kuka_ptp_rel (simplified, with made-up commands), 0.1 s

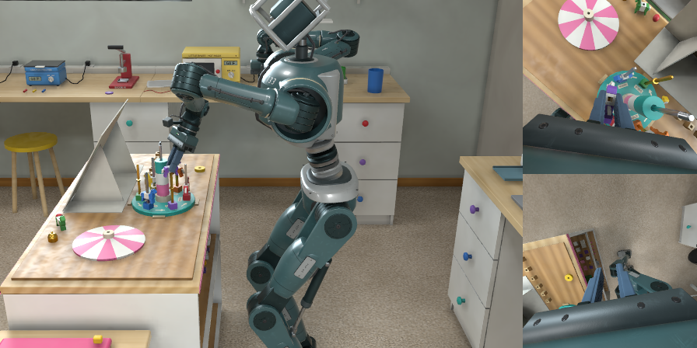R joints 76 143 -65 138 -70 92 -92, 123 -461 280, 0 0 -100, -100 0 0, 24. L joints 109 6 -118 108 78 -78 132, 434 28 165, 41 23 -88, 48 -87 0, 15. Torso joints 388. Base. Camera 198 1860 887, -2 -93 -38, -100 3 0

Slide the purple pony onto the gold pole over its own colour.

L: PTP_REL {A1 -0.61, A2 -0.18, A3 -0.41, A4 -0.17, A5 -0.64, A6 0.25, A7 0.35}
L: GRIP(7.5)
